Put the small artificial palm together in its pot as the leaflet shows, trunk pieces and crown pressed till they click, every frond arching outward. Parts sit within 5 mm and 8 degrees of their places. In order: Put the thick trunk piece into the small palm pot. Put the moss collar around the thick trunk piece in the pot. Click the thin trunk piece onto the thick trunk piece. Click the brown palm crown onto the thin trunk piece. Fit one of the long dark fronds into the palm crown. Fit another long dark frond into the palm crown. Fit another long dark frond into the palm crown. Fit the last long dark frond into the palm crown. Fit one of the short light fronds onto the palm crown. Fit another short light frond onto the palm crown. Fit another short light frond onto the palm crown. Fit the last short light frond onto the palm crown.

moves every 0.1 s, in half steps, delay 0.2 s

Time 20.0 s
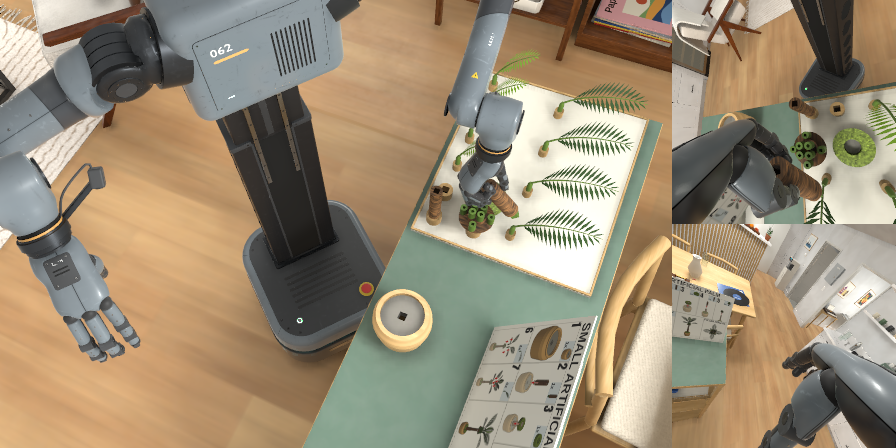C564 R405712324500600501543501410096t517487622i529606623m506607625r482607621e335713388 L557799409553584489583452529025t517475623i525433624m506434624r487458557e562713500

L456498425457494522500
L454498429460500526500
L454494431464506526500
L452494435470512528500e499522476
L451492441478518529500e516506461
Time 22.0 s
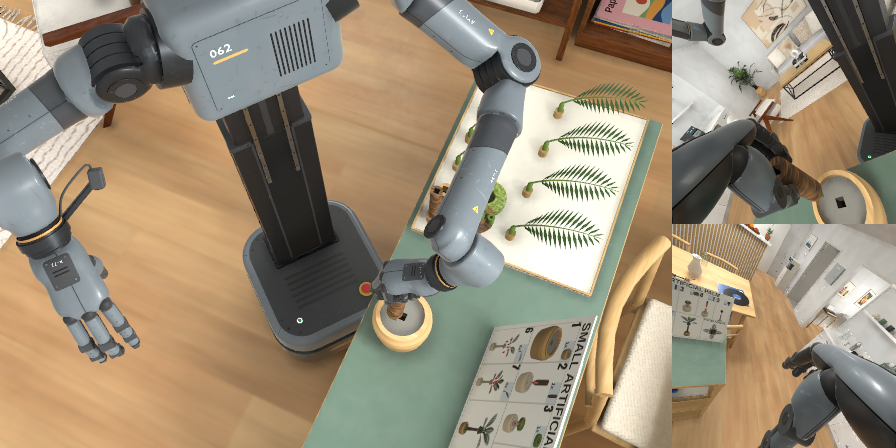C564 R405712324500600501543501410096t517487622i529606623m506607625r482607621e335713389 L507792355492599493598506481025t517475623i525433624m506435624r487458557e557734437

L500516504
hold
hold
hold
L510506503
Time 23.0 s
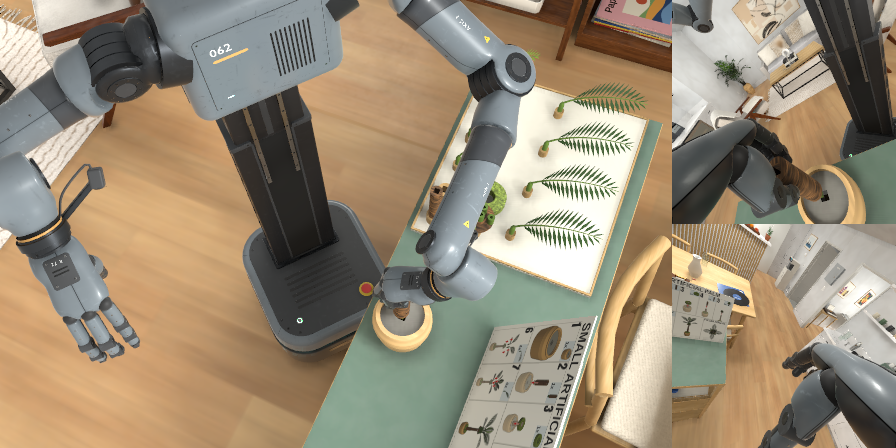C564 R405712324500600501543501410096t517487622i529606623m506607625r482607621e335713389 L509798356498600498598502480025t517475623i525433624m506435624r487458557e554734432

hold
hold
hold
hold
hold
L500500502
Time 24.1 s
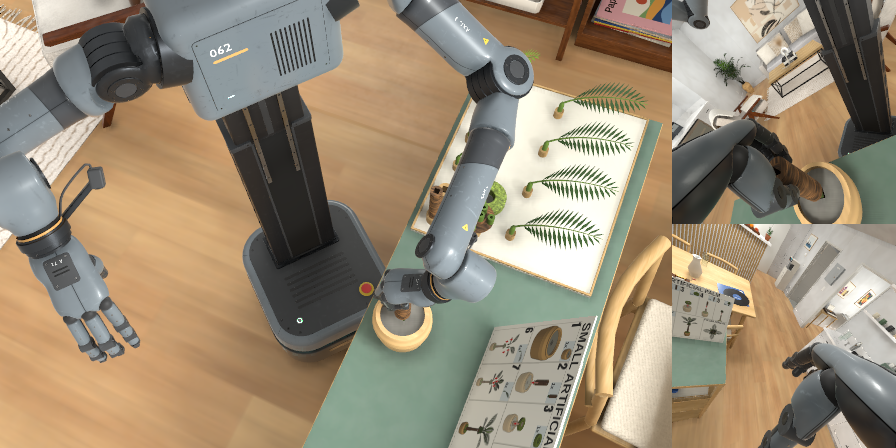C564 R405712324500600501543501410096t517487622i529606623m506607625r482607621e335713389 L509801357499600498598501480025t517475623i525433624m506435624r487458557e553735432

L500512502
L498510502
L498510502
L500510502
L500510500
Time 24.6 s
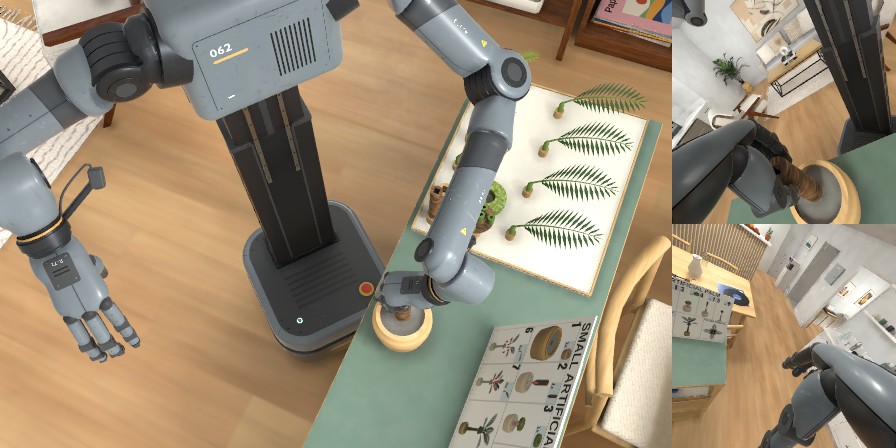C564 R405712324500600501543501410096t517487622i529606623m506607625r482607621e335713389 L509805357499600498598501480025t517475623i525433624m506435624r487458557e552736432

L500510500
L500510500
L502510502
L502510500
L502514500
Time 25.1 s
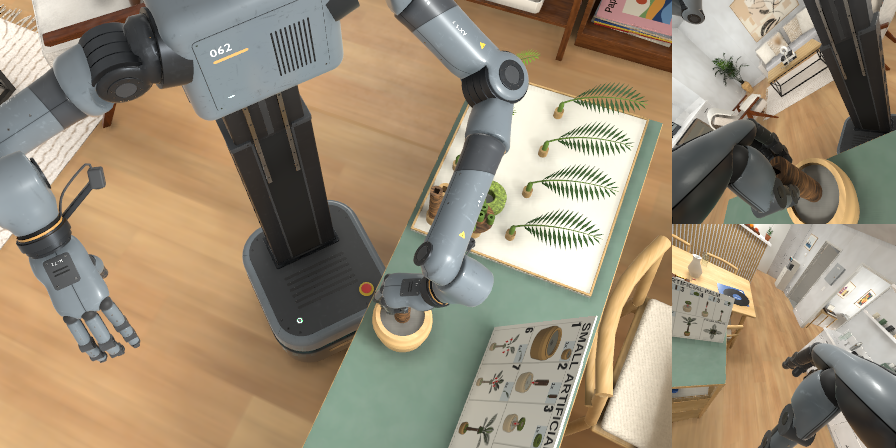C564 R405712324500600501543501410096t517487622i529606623m506607625r482607621e335713389 L509808357499600498598501480025t517475623i525433624m506435624r487458557e551737432

L500516500
L500520500
L502502498
L502500498
hold
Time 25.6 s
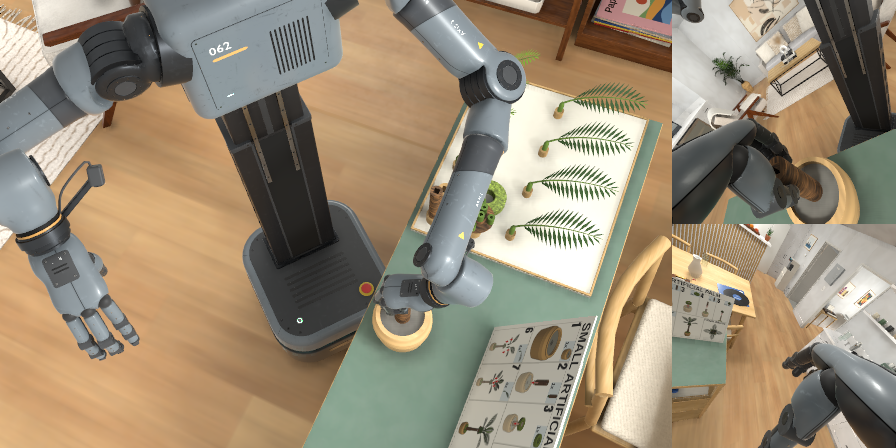C564 R405712325500600500543500410096t517487622i529606623m506607625r482607621e335713389 L509808357499600498598501480024t517475623i525434624m506435624r487458557e551737431

hold
hold
hold
L502500502
L502498502
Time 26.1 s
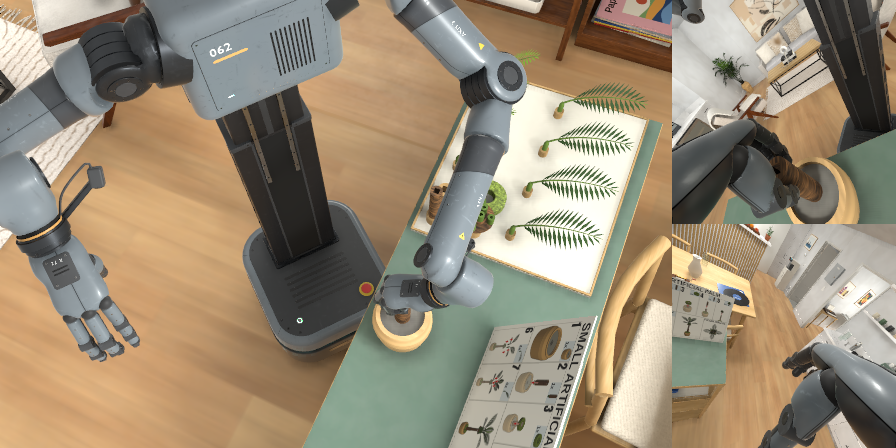C564 R405712324500600501543501410096t517487622i529606623m506607625r482607621e335713389 L509808357499600498598501480025t517475623i525433624m506435624r487458557e551737431

hold
L500498502
hold
hold
hold
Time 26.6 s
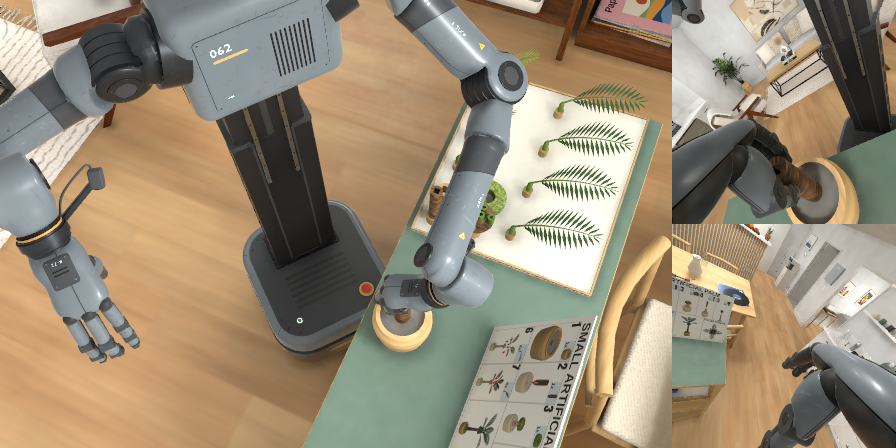C564 R405712324500600501543501410096t517487622i529606623m506607625r482607621e335713389 L509808357499600498598501480025t517475623i525433624m506435624r487458557e551737432

Lt501490498i500505499m500504499
L500500502t499500500i500501500m500501500
Lt500501500i500499500m500499500
Lt500501500i500498500m500498500
Lt500501500i500498500m500498500
Lt500502500i500497500m500497500
Lt501508500i501492500m500489500r500501504
Lt501513500i501487500m500485500r500502506
Li501488500m500487500r500502506
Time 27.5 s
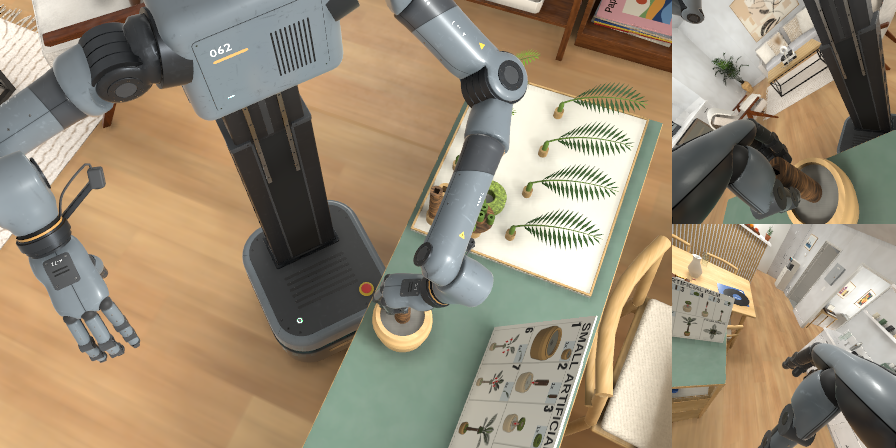C564 R405712324500600501543501410096t517487622i529606623m506607625r482607621e335713389 L509808357499600498598501480031t516478623i526431625m506432624r487458557e551737432

Li501492500r500501505
Lt500502500r500500504
L502496500m500499500
L502482500
L500466502r500500501
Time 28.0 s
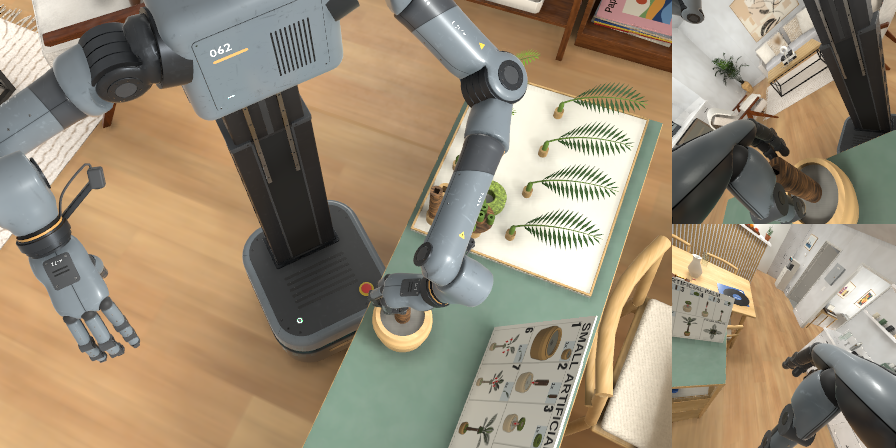C564 R405712324500600501543501410096t517487622i529606623m506607625r482607621e335713389 L509808357499600498598501480058t517491623i527417625m506416625r487460565e551737432

L500452502
L500446500
L502454500
L500470500
L500486500
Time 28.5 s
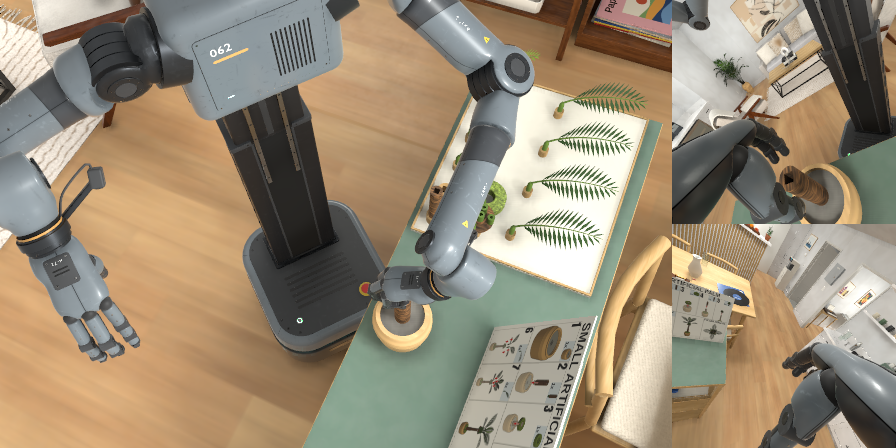C564 R405712324500600501543501410096t517487622i529606623m506607625r482607621e335713389 L509798357499600498598501480058t517491624i527416625m506416624r487460567e554734433

hold
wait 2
Lt500503501i500497501m500505499
Lt500509501i501490501m500518490
Lt500516499i502485500m500536470
Lt500518498i501484499m500532461
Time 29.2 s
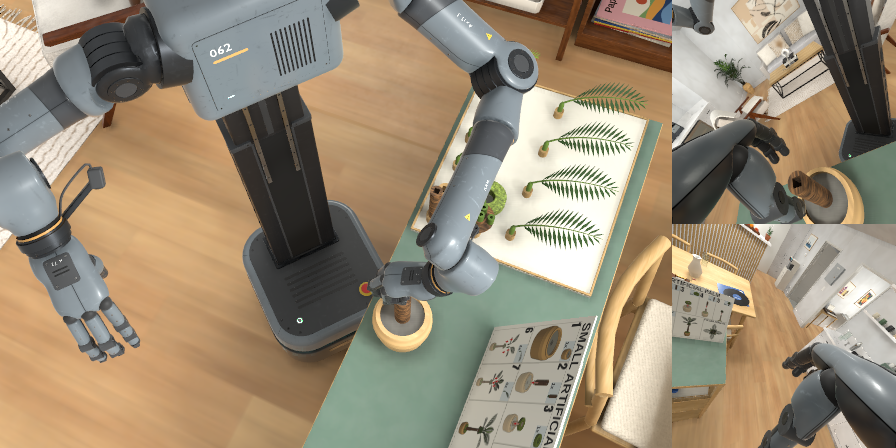C564 R405712324500600501543501410096t517487622i529606623m506607625r482607621e335713389 L509794357499600498598501480059t517491624i527415625m506417624r487460567e555733433

Lt500514498i501488498m500520462
hold
hold
Lm500501497
hold
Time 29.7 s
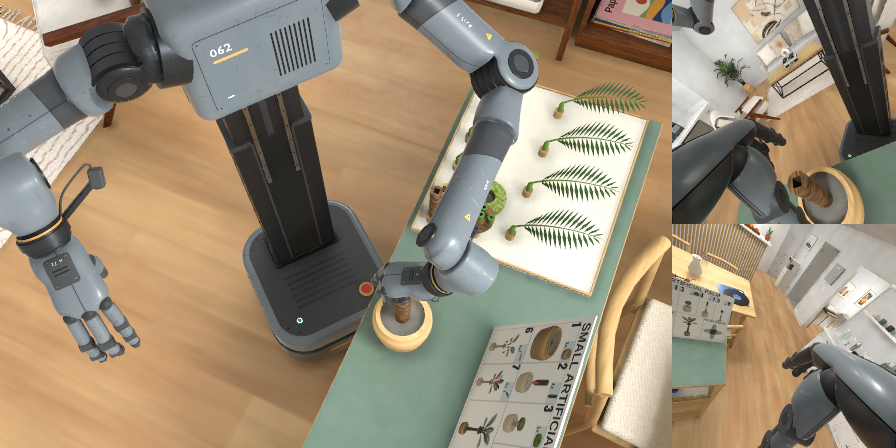C564 R405712324500600501543501410096t517487622i529606623m506607625r482607621e335713389 L509794357499600498598501480070t517512622i529395624m506455578r487460567e555733433

hold
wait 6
L519508513506490504500i500501500
L542518530512478509500
L567528548517464511500
L587534561521456513500
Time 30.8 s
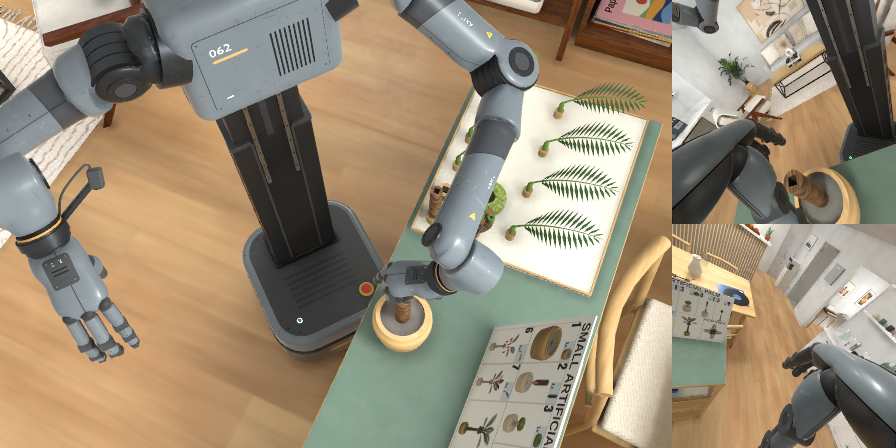C564 R405712324500600501543501410096t517487622i529606623m506607625r482607621e335713389 L513796360496600502599505488070t517512622i529396624m506456575r487460567e557734437

L594538571523452515500e528494580
L594538577523450513500
L590536577521450511500
L586534579522450509500
L585532583520450509500
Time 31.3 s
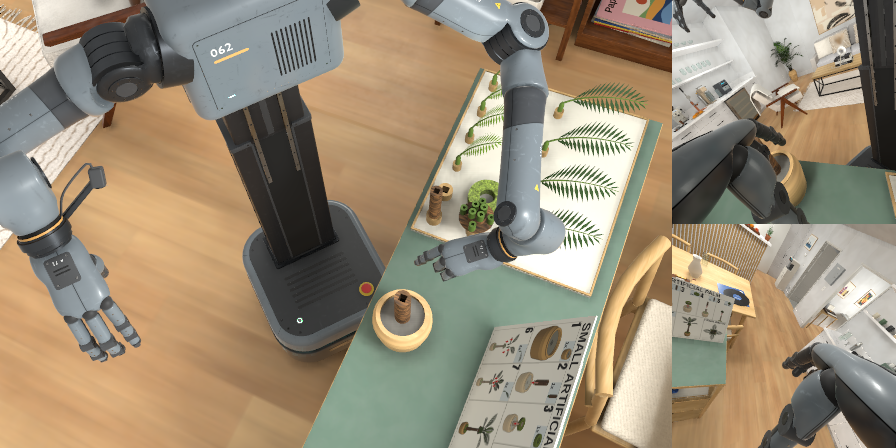C564 R406712324500600501543501410096t517487622i529606623m506607625r482607621e335713389 L534805378480597516594514529070t517513622i529396624m506456575r487460567e562733454

L585530585518450507500
L585530589518450505500e506472570
L583528593518450505500e504468566
L581526593518448505500e498472564
L575526590518446503500e497474560
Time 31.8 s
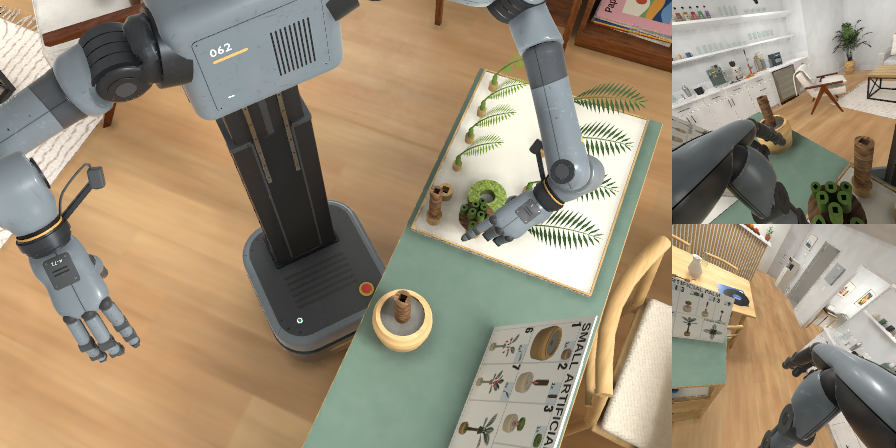C564 R405712324500600501543501410096t517487622i529606623m506607625r482607621e335713389 L557813402465592519569511572070t517513622i529396624m506456575r487460567e564728476

L565528592516448503500e493476556
L551534591514450503500
L528542574512456503500
L505544552508464502500
L490540528504480500500
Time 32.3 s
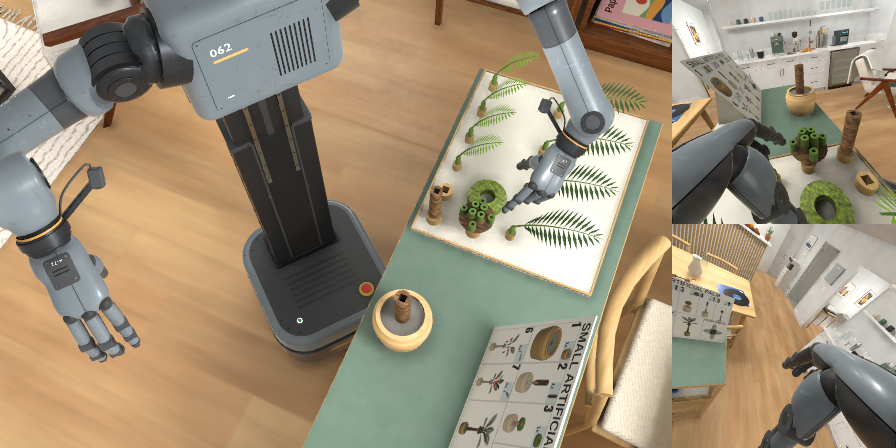C564 R405712324500600501543501410096t517487622i529606623m506607625r482607621e335713389 L573821427453588512526500597070t517513622i529396624m506456575r487460567e563722492

L483532509502494500500
L488520501
hold
hold
hold
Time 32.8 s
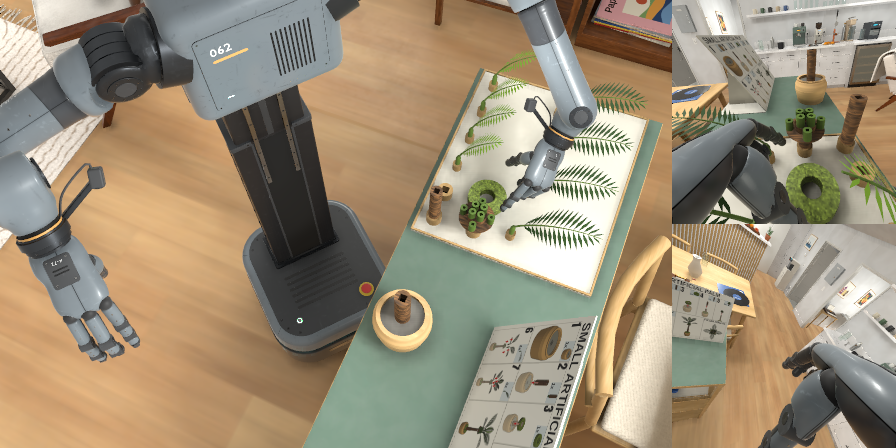C564 R405712324500600501543501410096t517487622i529606623m506607625r482607621e335713389 L571829432451587509513498599070t517513622i529396624m506456575r487460567e560725496

hold
hold
hold
hold
L494516504t500496501i500503501
L486534507t500499501i500501501
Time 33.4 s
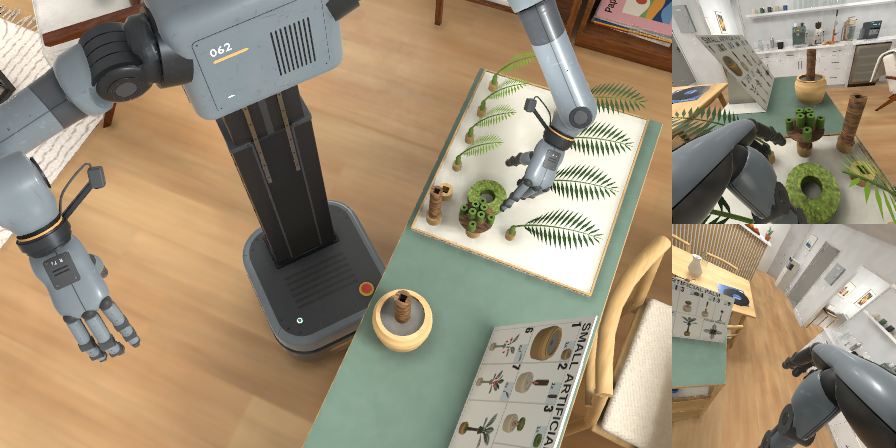C564 R405712324500600501543501410096t517487622i529606623m506607625r482607621e335713389 L571829432451587509513498599070t517513622i529396624m506456575r487460567e560725496

L478544507
L476544505
L478540503
L482534503e492518492
L484526501e496512492
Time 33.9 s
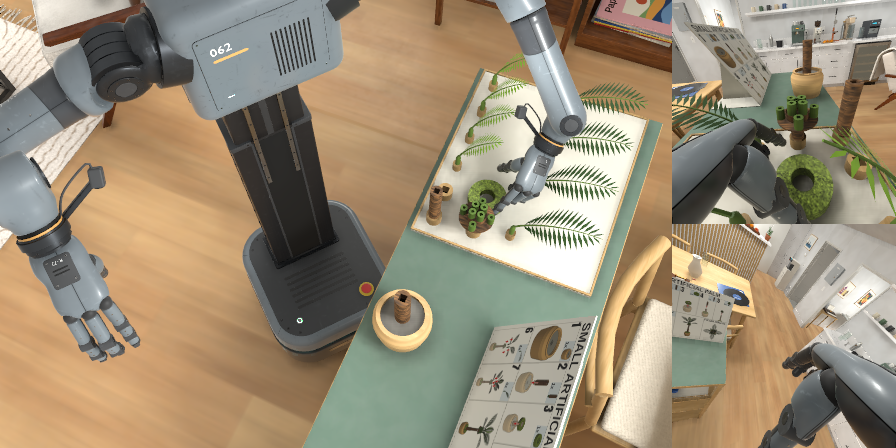C564 R405712324500600501543501410096t517487622i529606623m506607625r482607621e335713389 L567838433451587509513498599069t517512622i529397624m506456575r487460567e557731494

L488520501
L492512502
hold
hold
Lt500495502i500505501
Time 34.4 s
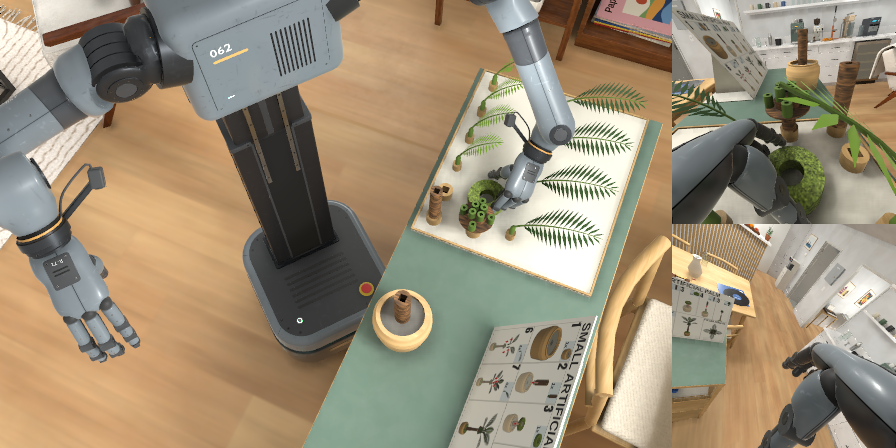C564 R405712324500600501543501410096t517487622i529606623m506607625r482607621e335713388 L563844433451587509513498599068t517511622i529397624m506456575r487460567e555735493

Lt500490502i499510501
Lt500492502i499508501
Lt500496501i500503501m500500499r500500499
Lt500492502i500506502m500500497r500500497
Lt500489502i499512502
L502498500t500489502i499512502m500500497r500500497
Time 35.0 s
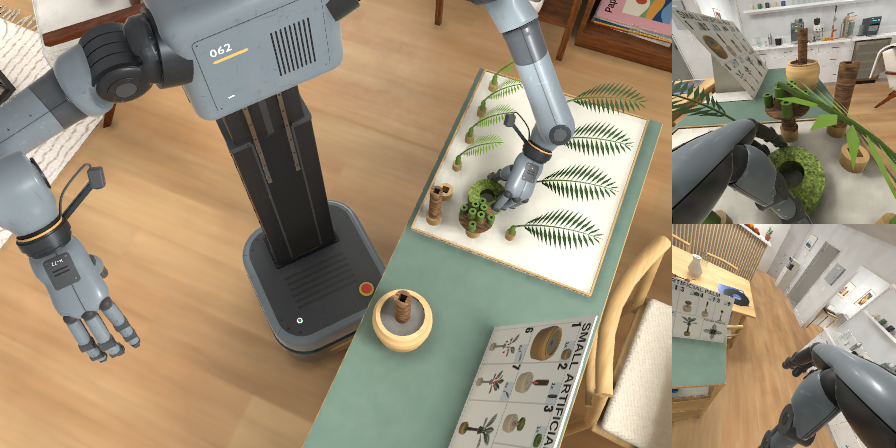C564 R405712324500600501543501410096t517487622i529606623m506607625r482607621e335713389 L563844433451587509513498599060t517506624i528403625m506456575r487460567e555735493

L508488500m500500497r500500497
L514476499t501489502i499511501m500500497r500500497
L518468497m500500497r500500497
L520464497t502489502m500500497r500500497
L520464497
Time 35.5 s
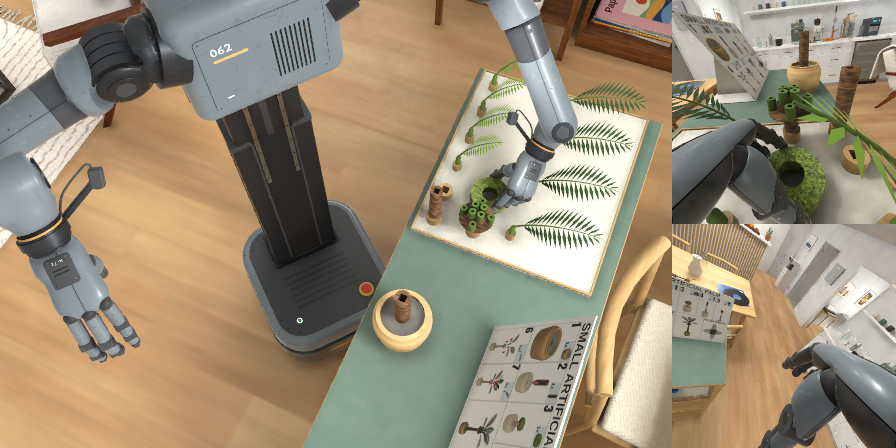C564 R405712324500600501543501410096t517487622i529606623m506607625r482607621e335713389 L564842433451587509513498599057t516504624i528405626m506456570r487460562e556733494

L518468497m500500497r500499498
L510480499
hold
Lm500499498r500499498
hold
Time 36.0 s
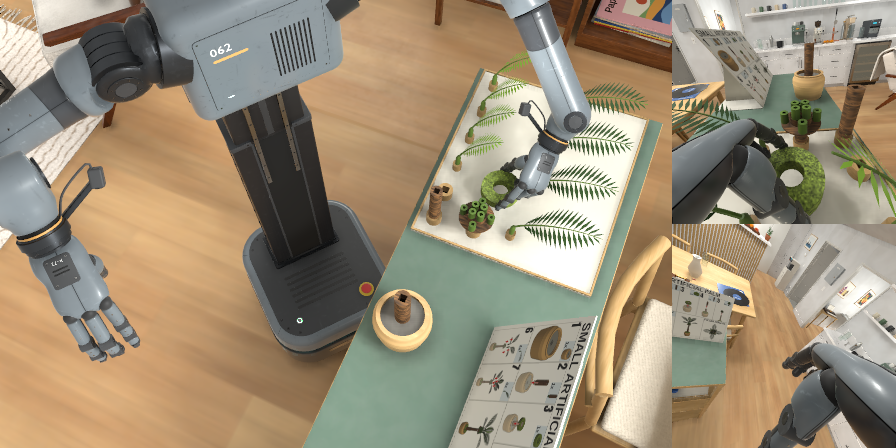C564 R405712324500600501543501410096t517487622i529606623m506607625r482607621e335713389 L569833433451587509513498599057t516504624i528405626m506456566r487459558e559728495

L500498500
L502484496
L506468492502502498500
L517448479502508496500
L524430463504510496500e527452483
L517422441506508496500
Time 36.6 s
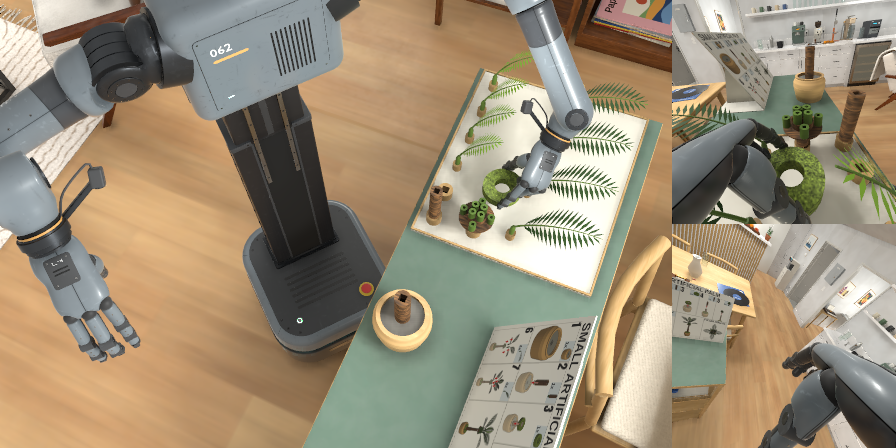C564 R405712324500600501543501410096t517487622i529606623m506607625r482607621e335713389 L570830432452587509514497599057t516504624i528405626m506455564r487458556e560725496

L504422422508506498500
L477432411506502502500
L451446407504500504500
L433458410502498504500
L427464412502496504500
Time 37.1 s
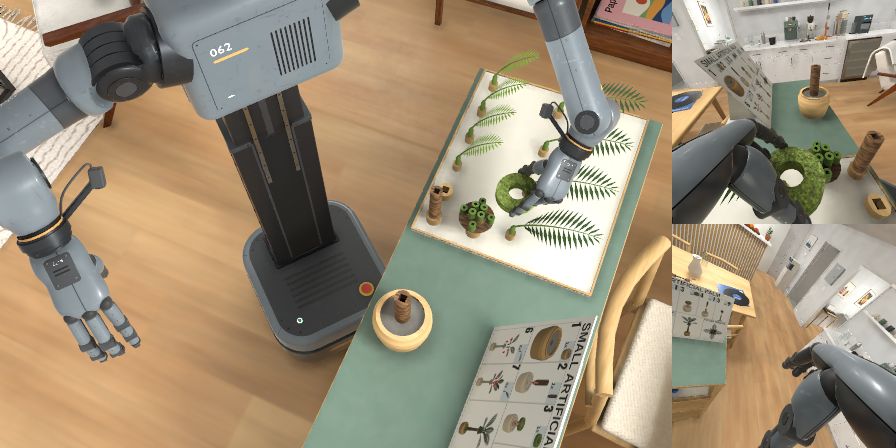C564 R405712324500600501543501410096t517487622i529606623m506607625r482607621e335713389 L572810415454587517520492598057t516504624i528405626m506455564r487458556e566714490

L423468416500496504500e508504470
L419468417498496504500e508504468
L416470419496494504500e506508468
L416472421494492504500e504512468
L412470425494490504500
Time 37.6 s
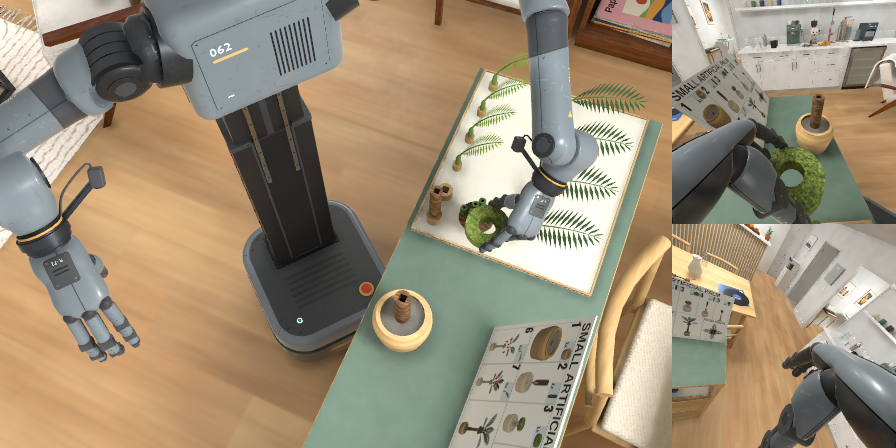C564 R405712324500600501543501410096t517487622i529606623m506607625r482607621e335713389 L552800391450585517518491598057t516504624i528405626m506455564r487458556e568715482

L408466429494488504500
L406466431492486504500
L408472433492486502500
L415484441494486500500
L429494452496484500500
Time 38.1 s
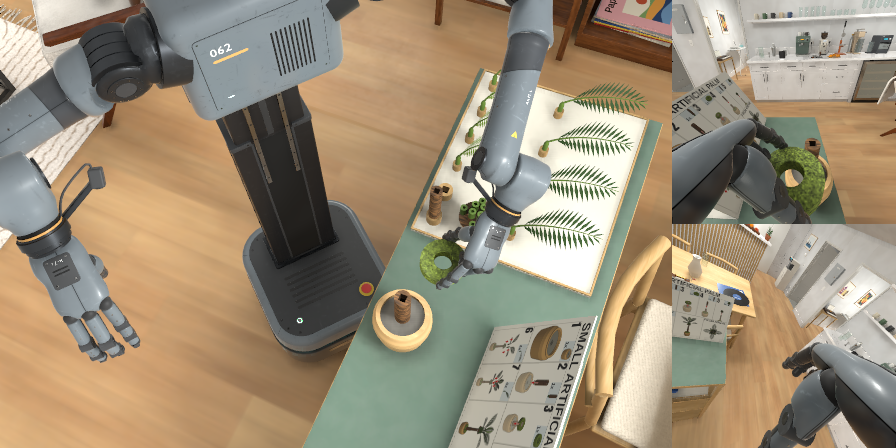C564 R405712324500600501543501410096t517487622i529606623m506607625r482607621e335713389 L527792370447584508509496600057t516504624i528405626m506455564r487458556e569719472

L452504467498484498500
L475514483500486496500
L490522493
L496526500500496498500
L500518502
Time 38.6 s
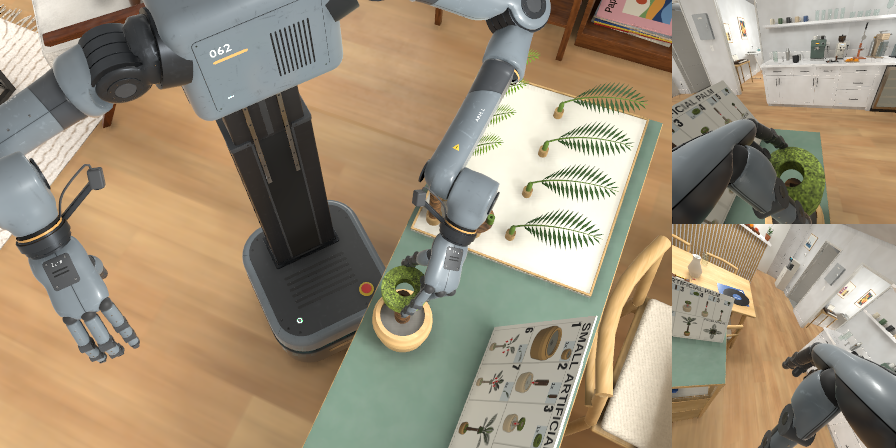C564 R405712324500600501543501410096t517487622i529606623m506607625r482607621e335713389 L511791358448585499496499600057t516504624i528405626m506455564r487458556e564731466

hold
hold
L500500500
hold
L500504498
L498508498
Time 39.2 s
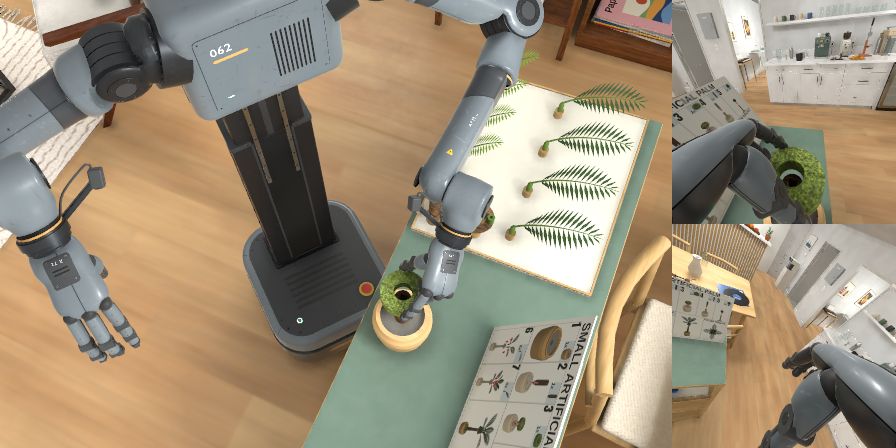C564 R405712324500600501543501410096t517487622i529606623m506607625r482607621e335713389 L510795358448586498494499600057t516504624i528405626m506455564r487458556e562734467

L498510498
L498510498
L500510498502500500500
L500510500
L500510500
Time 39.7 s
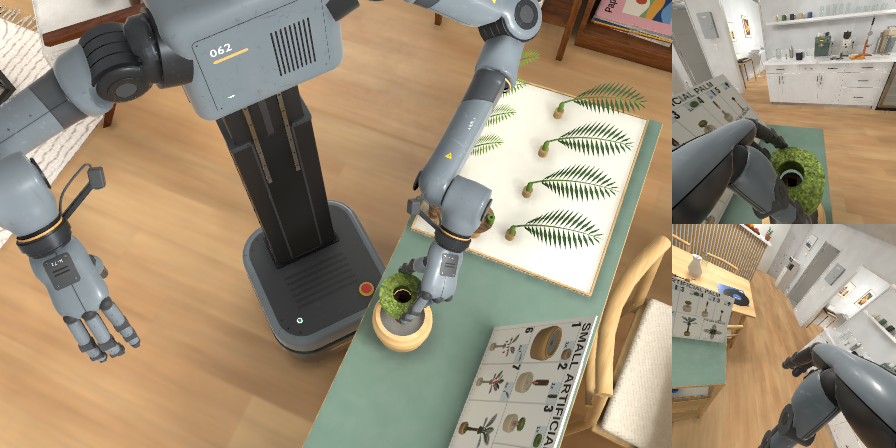C564 R405712324500600501543501410096t517487622i529606623m506607625r482607621e335713389 L510797357448586498494498600057t516504624i528405626m506455564r487458556e561736466

L500510500
L500510502
L500496500
L500490498
hold
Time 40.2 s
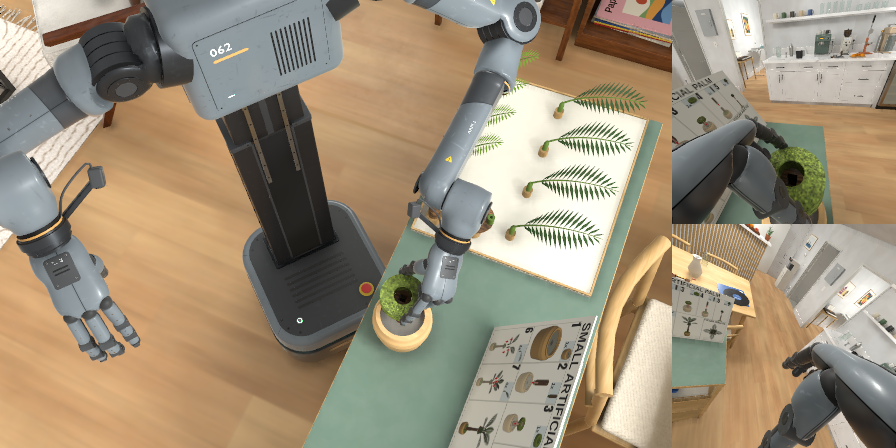C564 R405712324500600501543501410096t517487622i529606623m506607625r482607621e335713389 L510799357448586499494498600058t517504624i528405626m506455564r487458556e561736465

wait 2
L500500500
L500498500
L500494502
L500490502
L500488500
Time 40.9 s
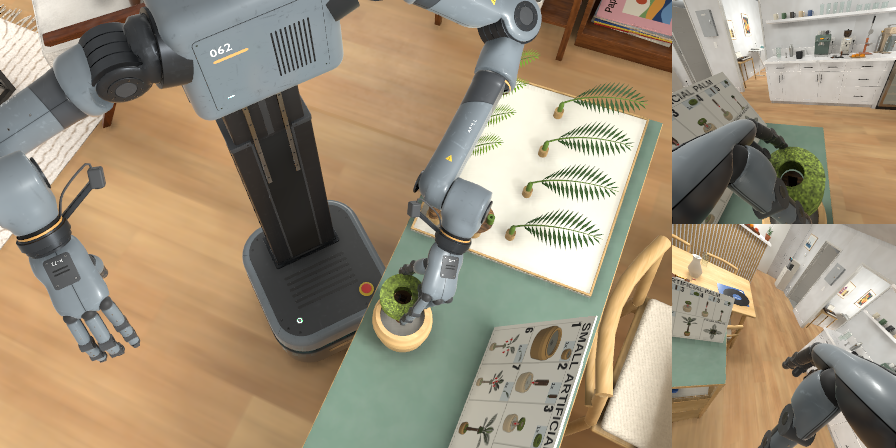C564 R405712324500600501543501410096t517487622i529606623m506607625r482607621e335713389 L510798357448586499494498600057t517504624i528405626m506455564r487458556e561736465

L500488500
L500490500
L500492500
L500494500
hold
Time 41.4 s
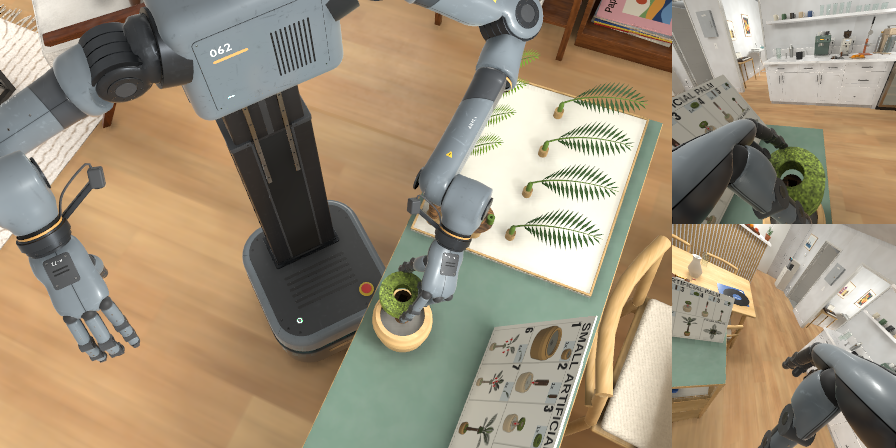C564 R405712324500600501543501410096t517487622i529606623m506607625r482607621e335713389 L510795357448586499494498600057t517504624i528405626m506455564r487458556e562735466

hold
hold
L500504502
L500508502498500500500
L500508502498500498500
L500508502498500498500
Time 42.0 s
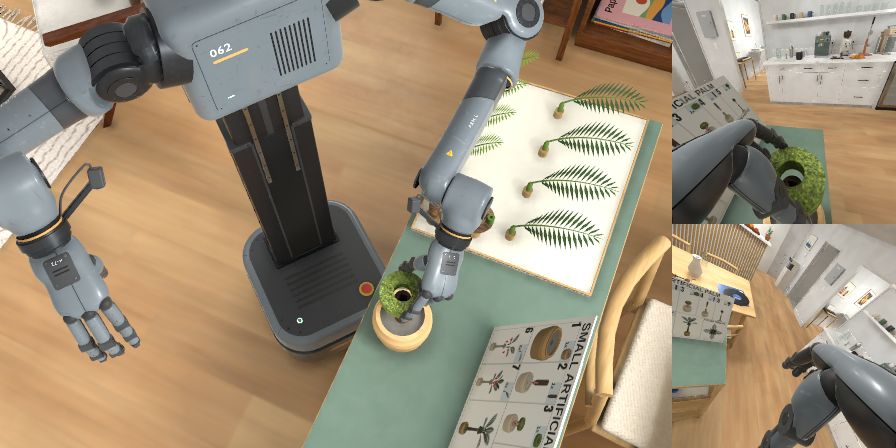C564 R405712324500600501543501410096t517487622i529606623m506607625r482607621e335713389 L510795357448586499494498600057t517504624i528405626m506455564r487458556e562735466

L500510502
L500510500
L500508498
L500508498
L500510500
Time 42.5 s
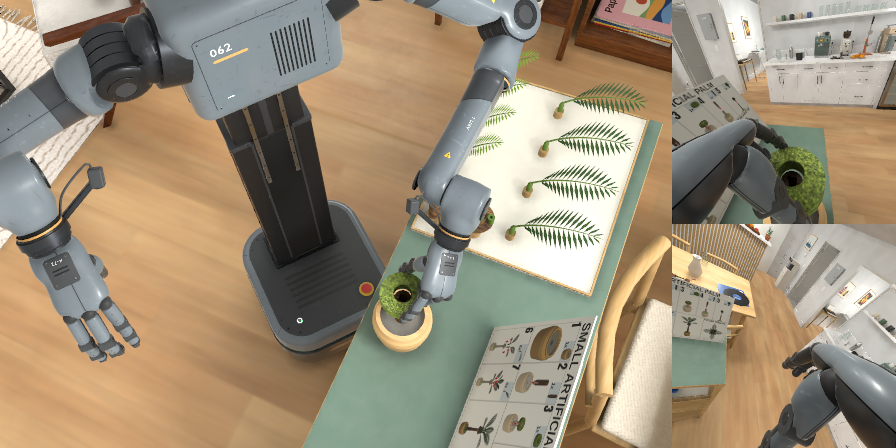C564 R405712324500600501543501410096t517487622i529606623m506607625r482607621e335713389 L510797357449586498494499600057t517504624i528405626m506455564r487458556e561736466

L500508502
L500504502
hold
hold
L498522500
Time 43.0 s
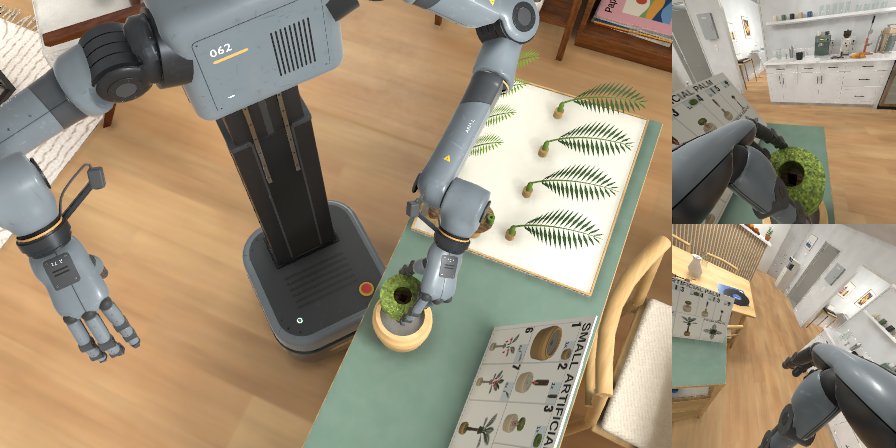C564 R405712324500600501543501410096t517487622i529606623m506607625r482607621e335713389 L510799357449586498494499600057t517504624i528405626m506455564r487458556e560737466

L498544500
L498558500
L500562498
L500564500
L500560500
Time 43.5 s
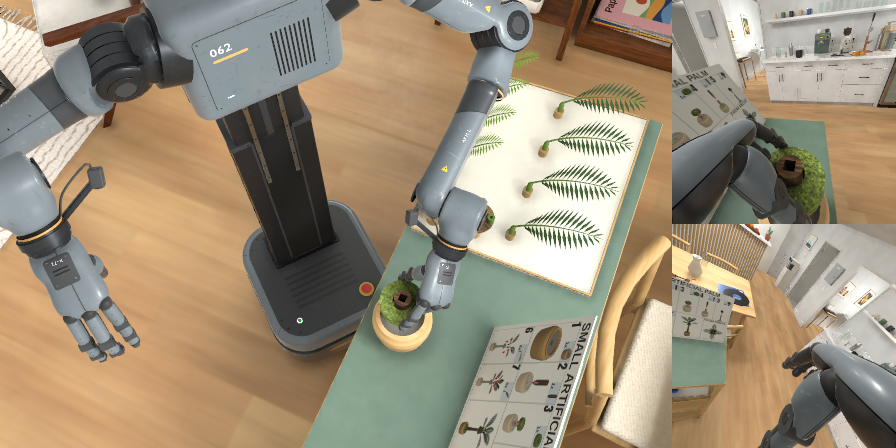C564 R405712324500600501543501410096t517487622i529606623m506607625r482607621e335713389 L510809357449586498494499600057t516504624i528405626m506455564r487458556e558740465

L500546500
L502534500
L502526500
L502522500
L500512500
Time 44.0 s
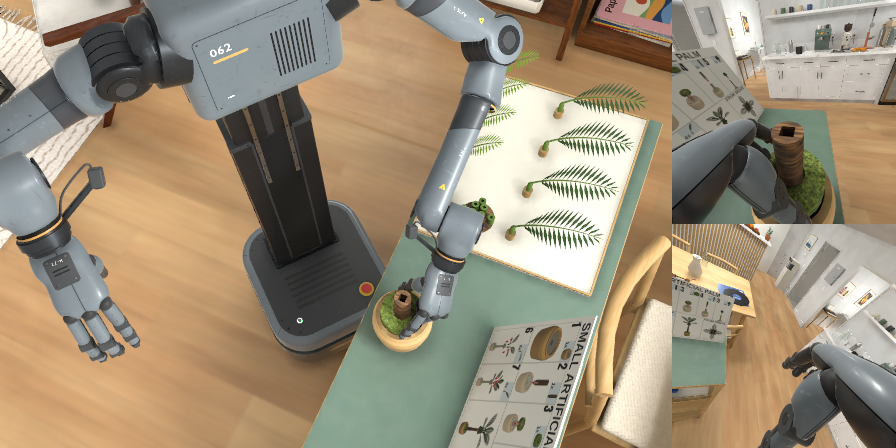C564 R405712324500600501543501410096t517487622i529606623m506607625r482607621e335713389 L510822357449586498494499600057t516504624i528405626m506455564r487458556e554745462

hold
hold
Lt500495501i499505501
Lt500501500i500501500
Li500499500
L500502502t500501500i500498500
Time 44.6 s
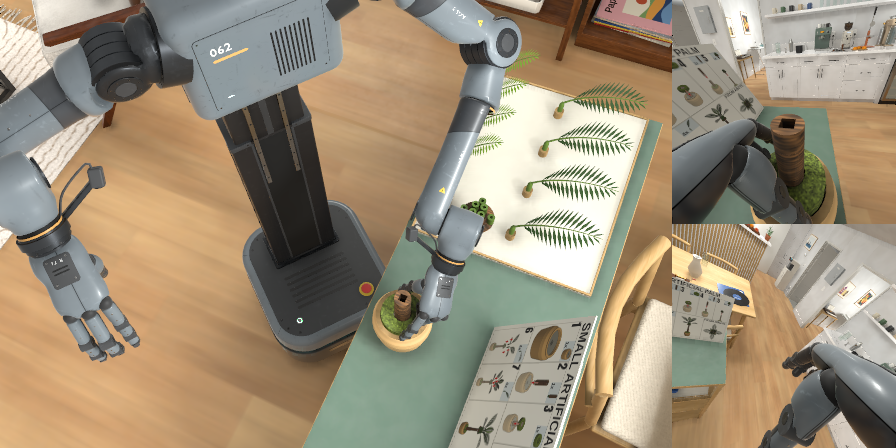C564 R405712324500600501543501410096t517487622i529606623m506607625r482607621e335713389 L510824357449586498494499600058t517505624i528405626m506455564r487458556e553745461

Lt500502499i500498500
Lt500502499i500498500
Lt499503499i500498500
Lt499504499
hold
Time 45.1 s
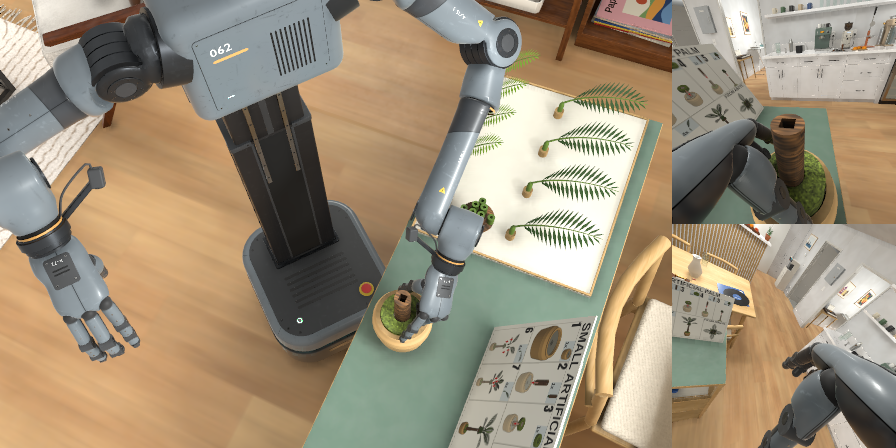C564 R405712324500600501543501410096t517487622i529606623m506607625r482607621e335713389 L510824357449586498494499600061t518506624i528402626m506455564r487458556e553746461

Lt499503499
L500500502t499503499
L502496502
L512480501
L520464499t500501500m500500501r500500501
L526452499i500498499m500501505r500501505
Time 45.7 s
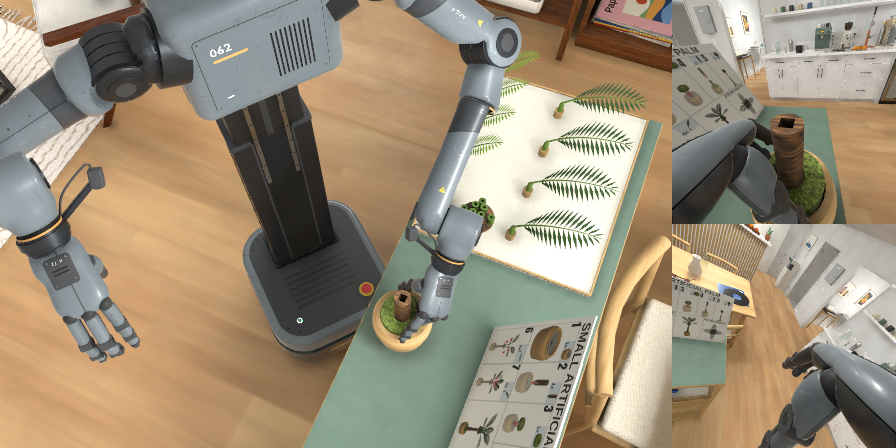C564 R405712324500600501543501410096t517487622i529606623m506607625r482607621e335713389 L510824357449586498494499600066t517510623i528401626m506455564r487458556e553745461

L528452502i500497499m500502507r500502506
L522460501i500496499m500501507r500502506
L514472501500500500500m500500506r500501506
L508486500m500499504r500500504
L502496500
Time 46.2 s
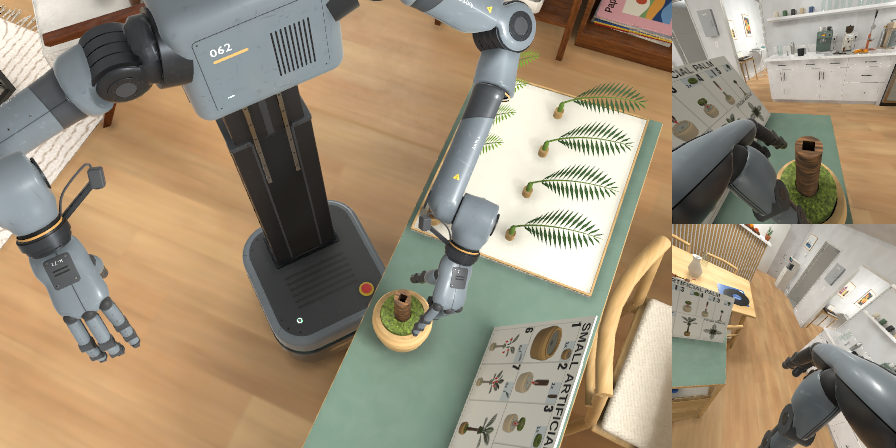C564 R405712324500600501543501410096t517487622i529606623m506607625r482607621e335713389 L516813357449586497494499600066t517511623i528400626m506457570r487460562e559738464

hold
Lm500500501r500500501
L500500500
Li500499500m500500507
Lt500501500i500498499m500494525
Lt500502499i500497499m500470544
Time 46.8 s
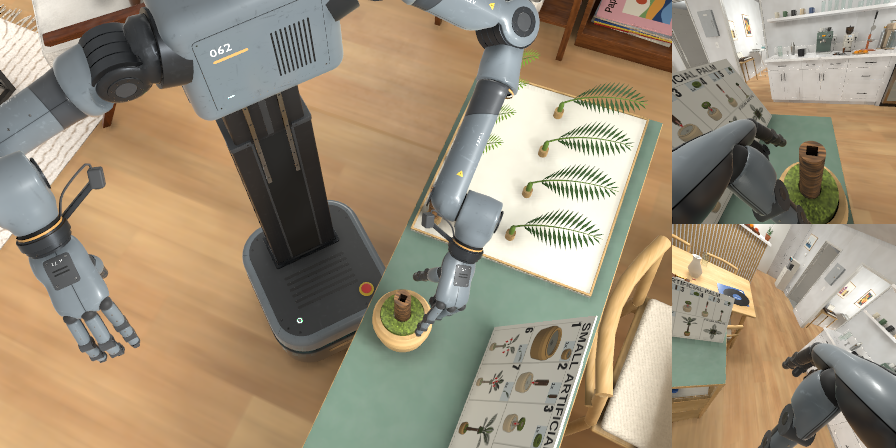C564 R405712324500600501543501410096t517487622i529606623m506607625r482607621e335713389 L517811357449586498494499600068t517511623i529397625m506456575r487460567e560737464

Lm500447541
Lm500447524
Lm500465506
Lm500482500
hold
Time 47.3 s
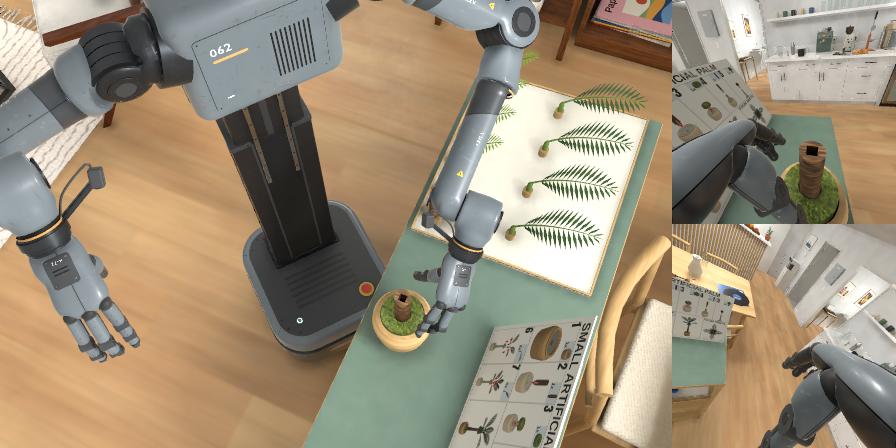C564 R405712324500600501543501410096t517487622i529606623m506607625r482607621e335713389 L517811357449586498494499600096t517513622i529394624m506405625r487460567e560737464

hold
hold
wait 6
L502500502500500498500t500498501i500501500m500501500
L517498515497504490500t500487502i499506501m500506500
L530496534491510481500t500481502i499511501m500512500
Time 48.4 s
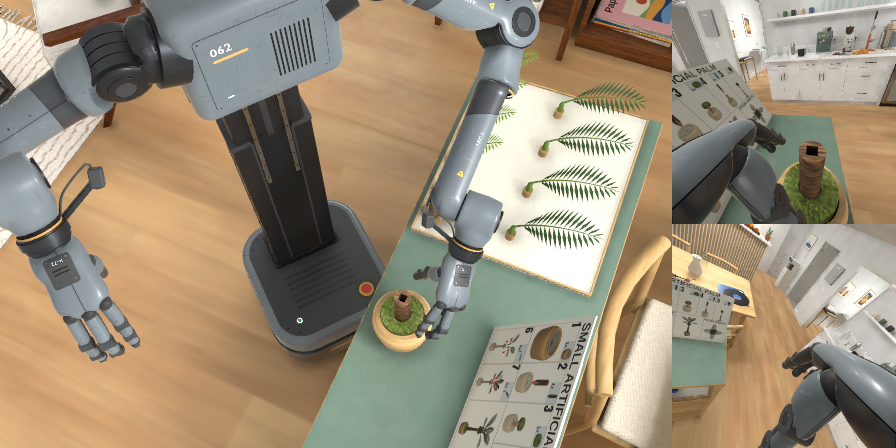C564 R405712324500600501543501410096t517487622i529606623m506607625r482607621e335713389 L517811357449586498494499600096t517513622i529394623m506393625r487460567e560737464

L535494556487520475500t500484501i499514501m500512500
L530492576488530471500t500489500i499512500m500512500
L521488587488536471500t500496500i499511500m500512500
L513486593489538475500t500494500i500501500m500502500
L507484595491540481500t500491500i500502500m500502500r500500499
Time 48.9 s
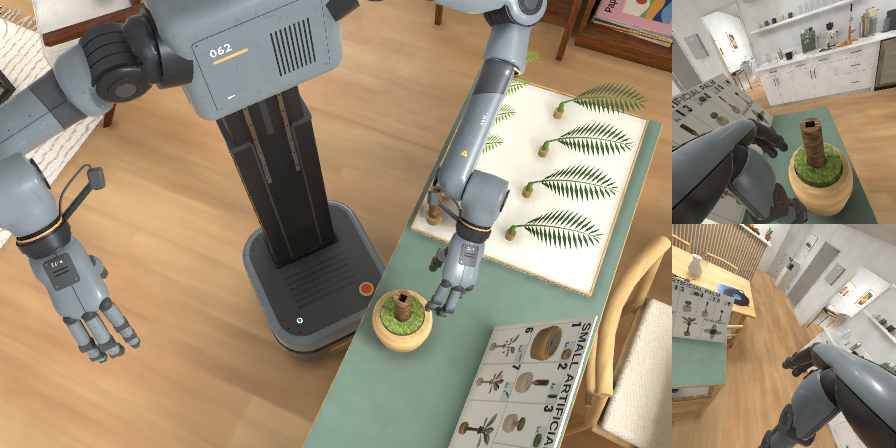C564 R405712324500600501543501410096t517487622i529606623m506607625r482607621e335713389 L525810369466594496509507599070t517494624i528409625m506406625r487460567e564729473

L503482594493542484500t500499500i500503500m500504500r500499500
L503480596495542484500t500499500i500502500m500503500e522382497
L503480596497540486500t500495500i500505500m500506500r500500498e517382487
Re500500500 L503480590499538488500t500501500i500499500m500501500r500501500e505400490
L497482584501536488500t500503500i500501500m500502500e496430508
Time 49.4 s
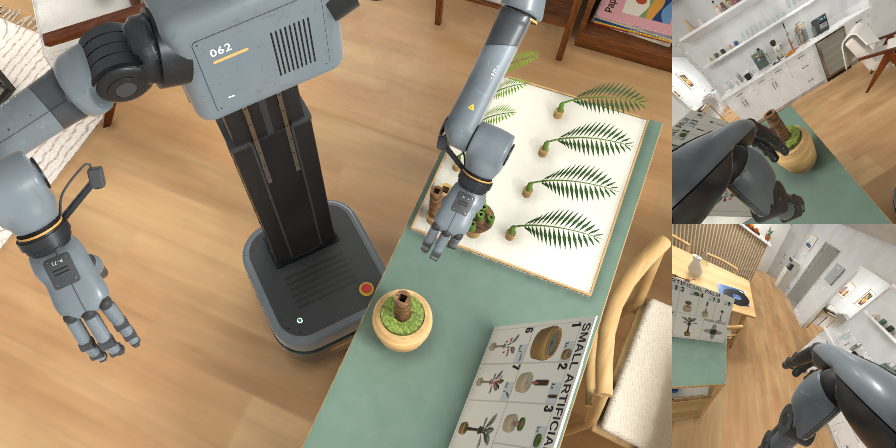C564 R405712324500600501543501410096t517487622i529606623m506607625r482607621e335713389 L528806395484599497547510588057t517488624i527415625m506414625r487459567e571704480

L492482578503536488500r500500501e491452524
L496486572503536488500
L501496558503532490500
L502506538501526490500
L501516518500516494500
